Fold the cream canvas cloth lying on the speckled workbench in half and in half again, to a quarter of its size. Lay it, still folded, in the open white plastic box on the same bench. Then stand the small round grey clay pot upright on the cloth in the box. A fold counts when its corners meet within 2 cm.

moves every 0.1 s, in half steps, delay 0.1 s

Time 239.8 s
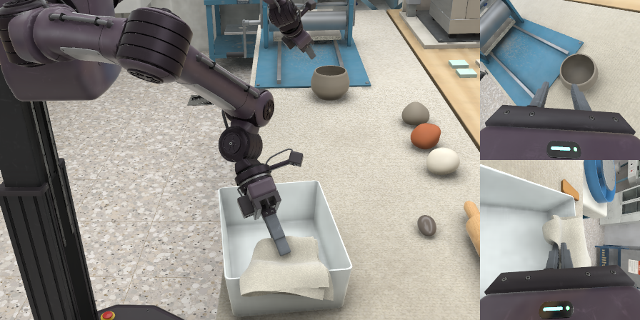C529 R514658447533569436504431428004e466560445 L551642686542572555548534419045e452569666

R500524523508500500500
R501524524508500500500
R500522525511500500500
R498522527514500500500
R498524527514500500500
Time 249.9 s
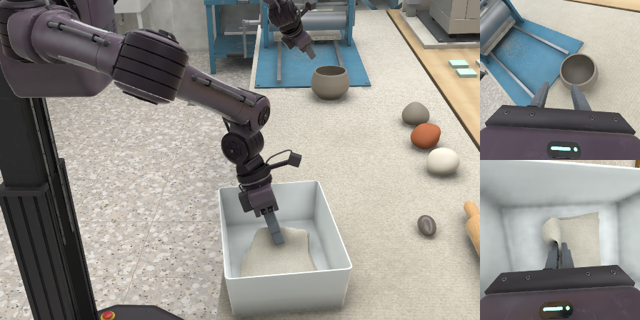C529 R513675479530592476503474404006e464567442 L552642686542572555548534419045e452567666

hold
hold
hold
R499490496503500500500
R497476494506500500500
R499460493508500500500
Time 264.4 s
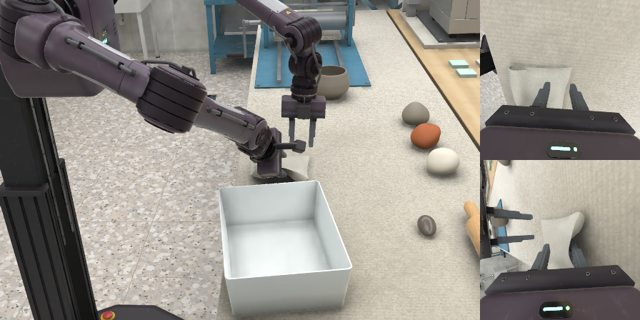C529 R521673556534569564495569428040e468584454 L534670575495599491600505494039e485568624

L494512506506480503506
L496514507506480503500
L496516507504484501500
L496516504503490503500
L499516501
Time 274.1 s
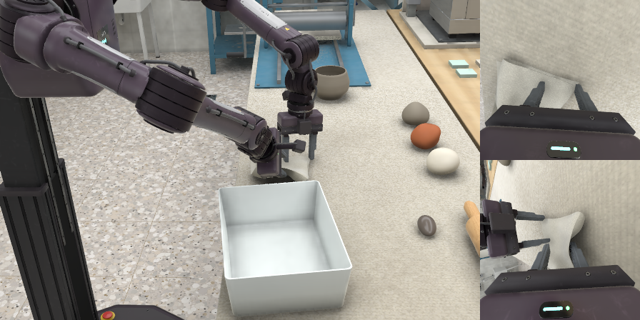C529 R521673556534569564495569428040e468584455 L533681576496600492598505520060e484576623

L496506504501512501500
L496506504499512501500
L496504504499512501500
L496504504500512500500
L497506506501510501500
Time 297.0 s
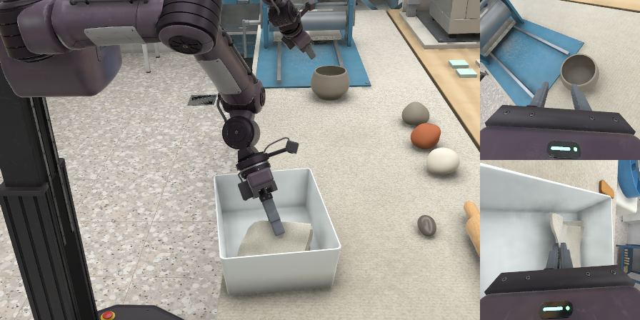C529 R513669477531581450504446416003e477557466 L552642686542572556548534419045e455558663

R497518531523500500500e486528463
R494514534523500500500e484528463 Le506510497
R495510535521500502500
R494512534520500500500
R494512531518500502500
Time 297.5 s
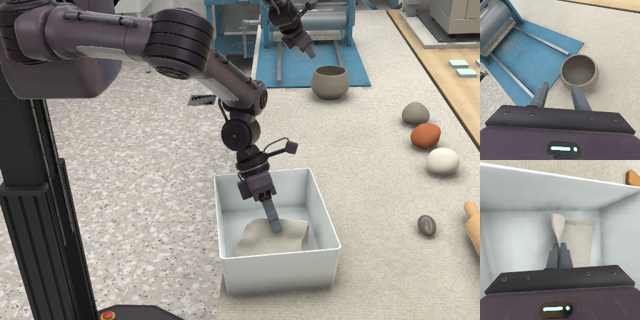C529 R513673487531589466504463407004e473563457 L552642686542571556548534419045e455558663

R497506528517500500500
R495504521514502500500
R496504513508502500500
R496502507506500500500
hold
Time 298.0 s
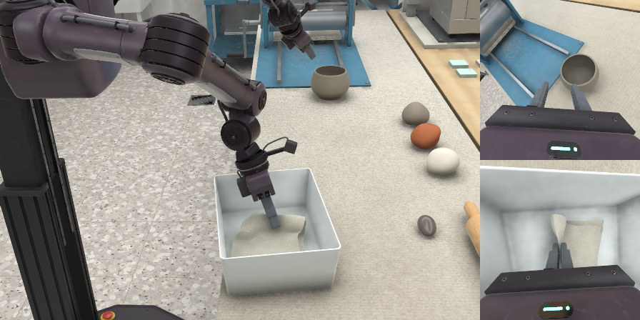C529 R513675493530592477504474403004e472564454 L551642686542572556548534419045e455558663

hold
hold
R497502497500500500514
R497502497500500500511
hold
hold
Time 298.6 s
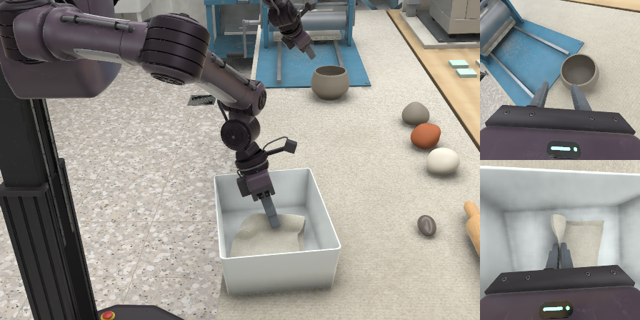C529 R513675494530593477504475403006e472564454 L551642686542572556548534419045e455558663

hold
hold
R497496497501500499515
hold
R499498499500500500500
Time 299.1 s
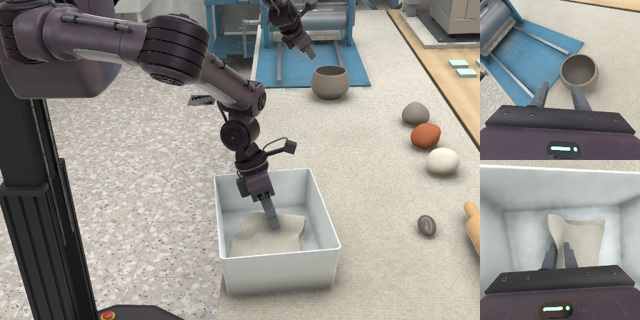C529 R512675493530593478504476403015e472564453 L552642686542572556548534419045e455558663

R499498499
hold
hold
R497498497500500500514
hold
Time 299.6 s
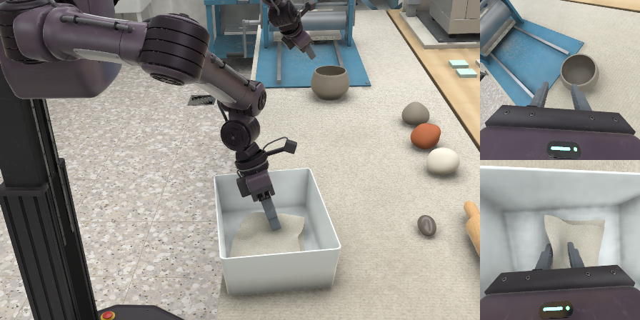C529 R512675493530593478504476403037e472564454 L552642686542572556548534419045e455558663

R497496500
R497496500
hold
hold
R497498500503500500521
R496496501503500500540
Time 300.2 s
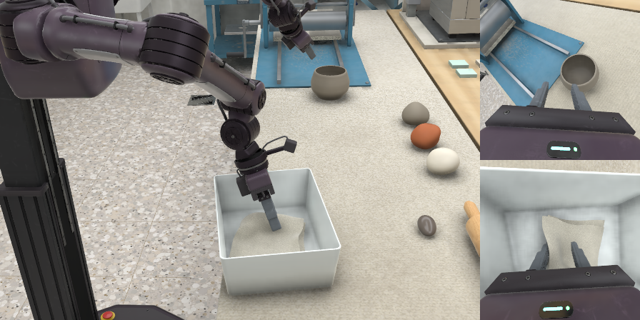C529 R512675494530593478504476403044e472564454 L552642686542572556548534419045e455558663

R497496503503500500540
R497496503503500500540
R497494503506500500540
R499492504508500500532
R499488504
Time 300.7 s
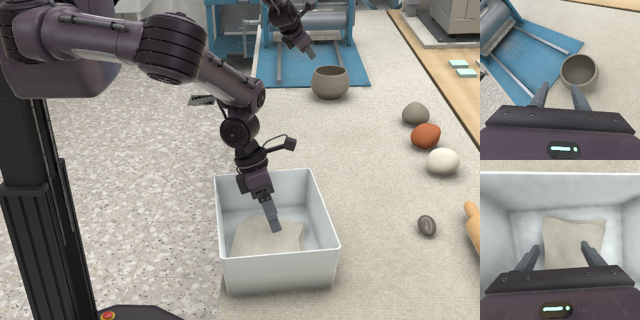C529 R512673495530594482504480402084e471563452 L552642686542572556548534419045e455558663

R497484503506500500500
R497476500504500501500
R500470494504502504500
R503464486507500504500
R506464475508498506483
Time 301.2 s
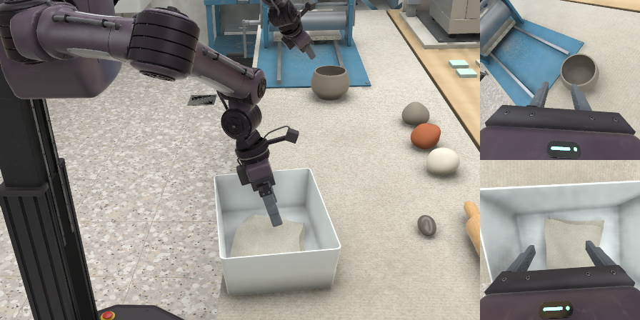C529 R512667495528595486504485401102e469560448 L552642686542572556548534419045e455558663

R511472459510500507500
R512484446508500509463
R511496442508500509500
R511508442508500509460
R509514449510500507462
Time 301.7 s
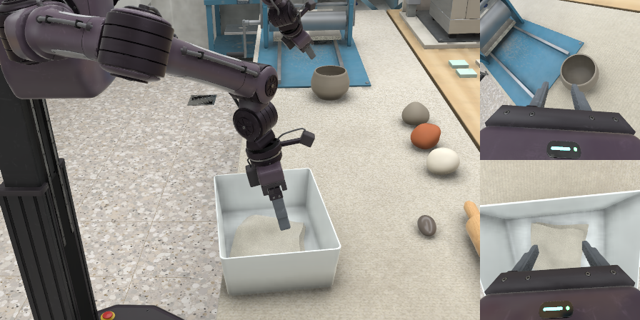C529 R516663483521598494505493400080e460557438 L551642686542572556548534419045e455558663

R506516458508500506472
R503514469506500503500e494504494
R502510482504500501500
R502504493
hold
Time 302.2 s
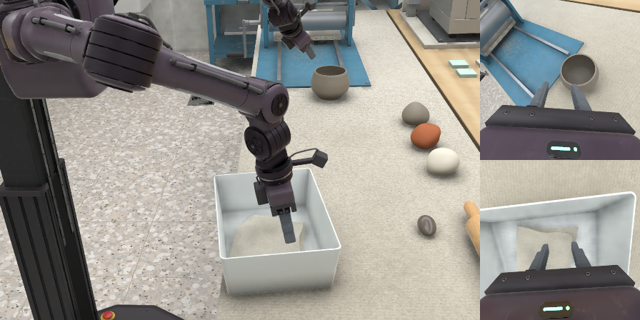C529 R518667474517599501506500400045e456558434 L551642686542572556548534419045e455558663

hold
hold
R501500496501494504505
R506502492501488507507
R509506489501482513500
R509508486501478516512
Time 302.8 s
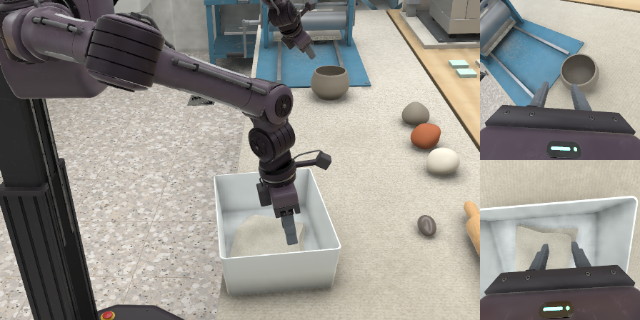C529 R519667473514599502510500400045e457558435 L551642686542572556548534419045e455558663

R510510485501476516500
R507510487501474513504
R504510490501474510500
R503512492501476507505e518520521
R500514494501474504500 Le509502494
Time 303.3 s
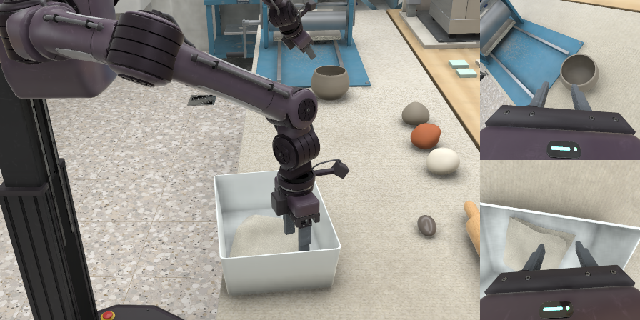C529 R521670470500600505533504406061e463559441 L552642686542572556548534419045e455558663

R494516497501472501503
R489514497499472499500
R490512498499476499500
R489518497500484500500
R493518498500492500500
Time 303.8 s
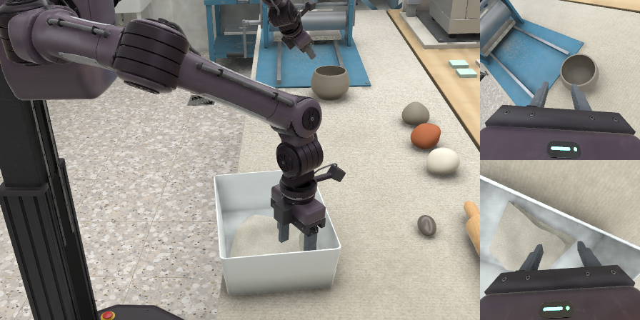C529 R520674470497600504555505417069e465563443 L551642686542572556548534419045e455558663

R497516500
R497512500
R497508500
R497506500
hold
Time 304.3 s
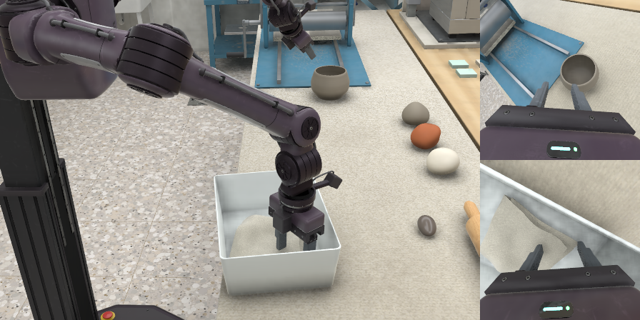C529 R520679470497600504558505419069e465565444 L552642686542572556548534419045e455558663

R497500497
hold
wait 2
R497502500
R497504500e501514504
R499504499
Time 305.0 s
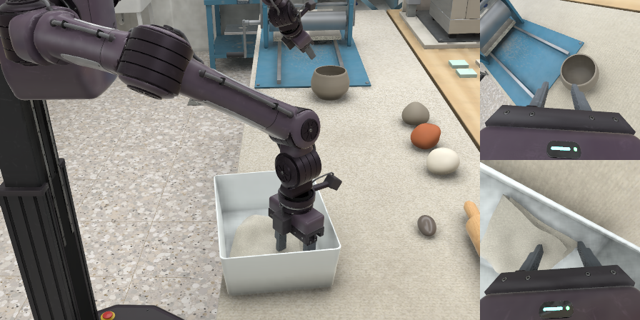C529 R520679470497600504558505419069e465565444 L552642686542572556548534419045e455558663

R497506497
Re501514504
hold
R497506497
hold
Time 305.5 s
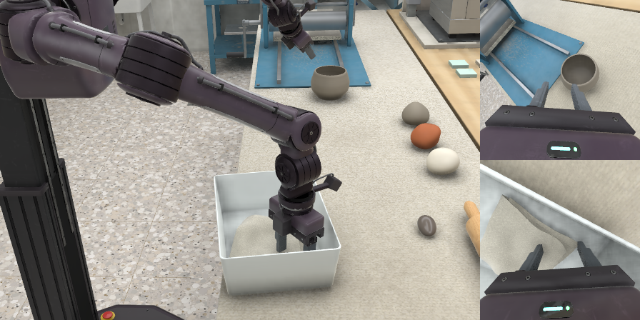C529 R520680470497600504558505418069e465568443 L551642686542572556548534419045e456558663

hold
R497504497500500500496
hold
R497506497500500500496
hold
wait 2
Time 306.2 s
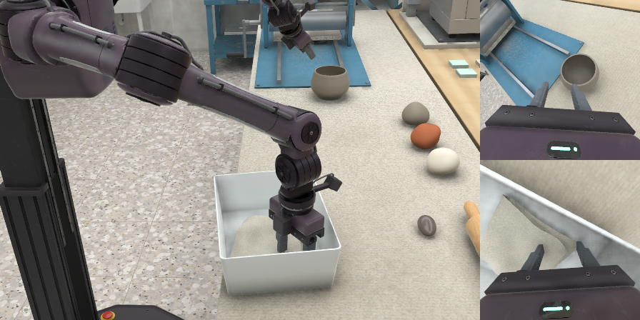C529 R520680470497600504558505418065e465568443 L551642686542572556548534419045e456558663

R497504497500500500495
R499506496
R500506494500500500490
R499506493500500500490
R499506493501500501500
R499504493
hold
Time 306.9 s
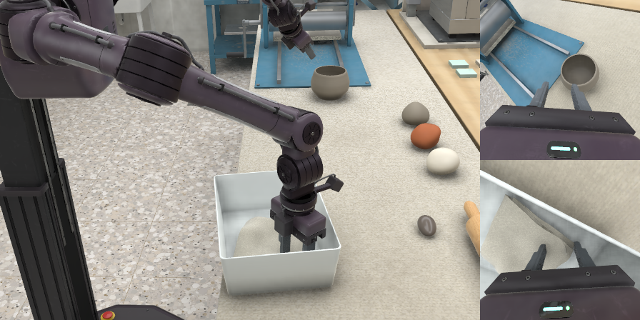C529 R521680470497600505558506418055e465568443 L551642686542572556548534419045e456558663

R499506493
hold
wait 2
R496506496500500500506
hold
hold
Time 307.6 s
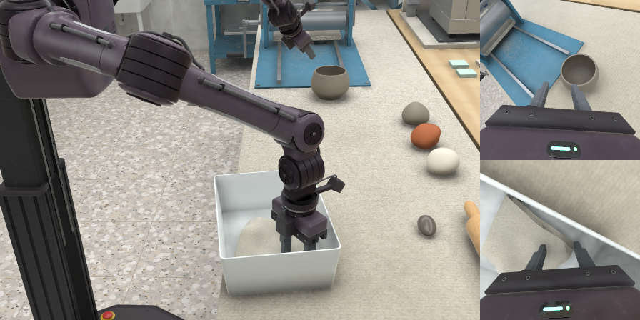C529 R521680469497600505558506418055e465568444 L551642686542572556548534419045e456558663

hold
hold
hold
R494506497500500500504
R493506498
R492506500499500501504
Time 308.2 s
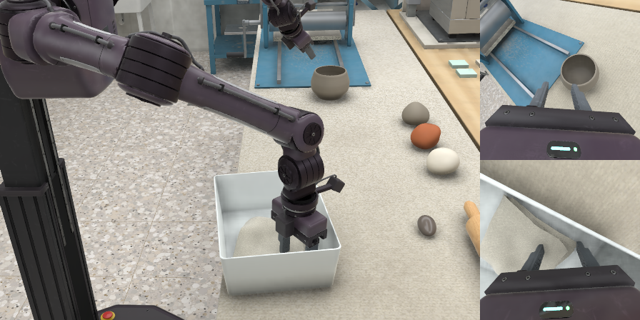C529 R521680469497600505558505418065e465568443 L551642686542572556548534419045e456558663

R490506501
R490506501
R490506501
R491506503500500500500
hold
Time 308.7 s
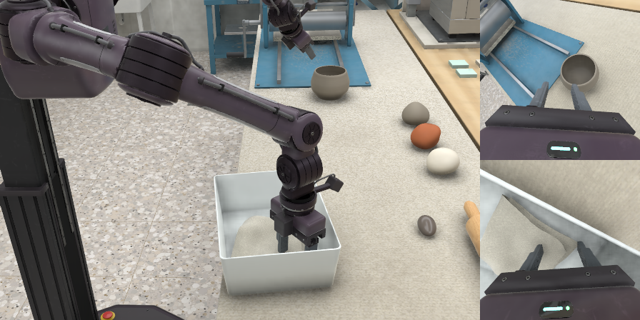C529 R521680469497600504558504418069e465568443 L551642686542572556548534419045e456558663

R494502500500500500505
R494498500
R496490499
R496482499
R497474497500504500500
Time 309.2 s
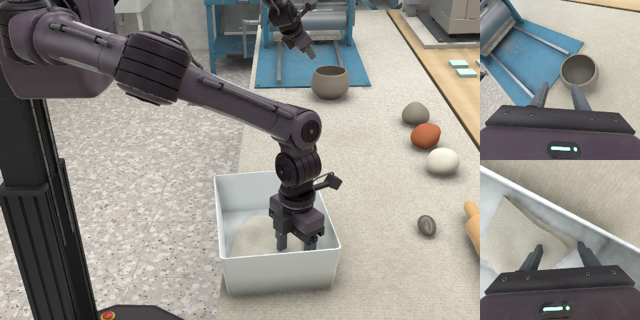C529 R520679470498600504558504418074e465567443 L552642686542572556548534419045e455558663

R499470499500512500497
R501474501500512500500
R500488500
R499498499501502501507
hold
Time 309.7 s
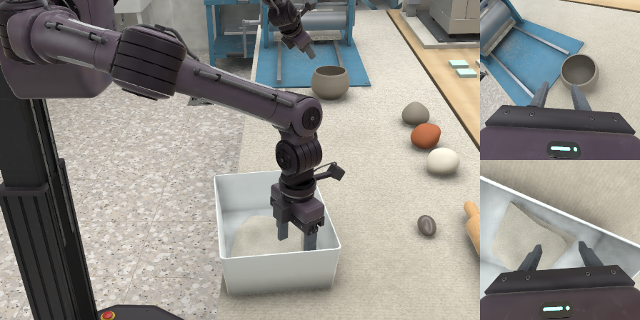C529 R521673470497600504552504415073e464565441 L551642686542572556548534419045e455558663

hold
hold
hold
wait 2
R497496500500504497503
R496492501500512494496
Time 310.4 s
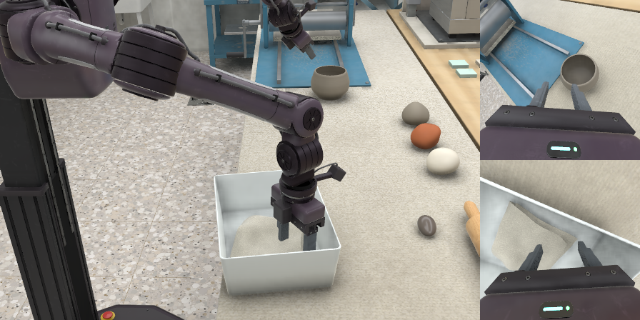C529 R521673470497600504551505414074e464565441 L552642686542572556548534419045e455558663

R496488504499518493500
R494486506499522493491
R497486506500526492500
R499488504500528492500
R499492504500528492500
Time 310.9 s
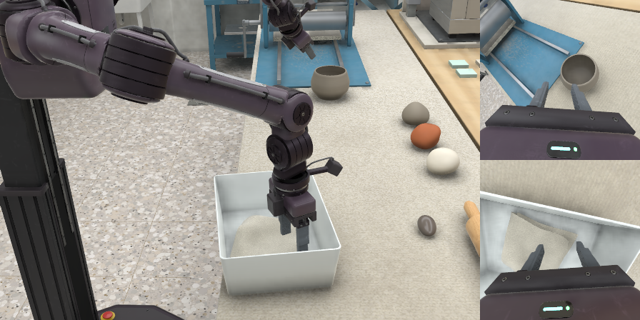C529 R520670472505600503533501406065e460564437 L551642686542572556548534419045e455558663

R499496504500528492495
R500498506499528493500
R501498504497528491500
R503498503497528491500
R504498501497528491497
